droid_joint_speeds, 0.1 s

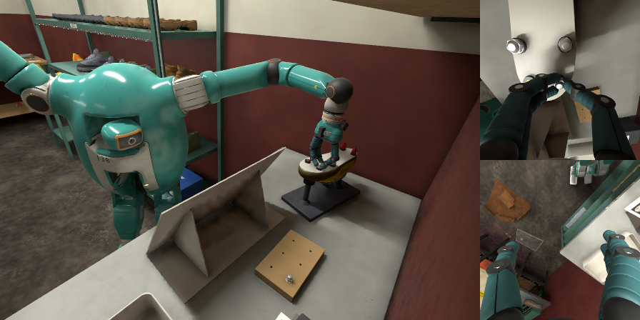R joints -4 147 35 84 -36 101 114, 365 -305 468, 0 0 -100, 0 100 0, 126, tips 0 -75 146, 12 74 147, -12 74 147. L joints 112 136 -108 95 -80 90 6, 194 664 198, 0 0 -100, 90 44 0, 5, tips 0 13 145, 12 -7 145, -12 -9 146. Torso joints 478. Base. Camera 850 334 600, -86 8 -51, 7 100 4

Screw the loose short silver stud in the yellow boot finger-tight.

[-0.02, 0.00, 0.00, 0.01, 0.00, -0.01, 0.00, 0.00, 0.000, 0.000, 0.000, 0.000, 0.000, 0.000, 0.000, 0.000, 0.000, 0.12, 0.02, -0.08, -0.04, -0.02, 0.03, -1.98, 1.00, 0.000, 0.011, 0.006, 0.000, 0.000, 0.000, 0.000, 0.000, 0.000, 0.004, 0.000, 0.000, 0.00]
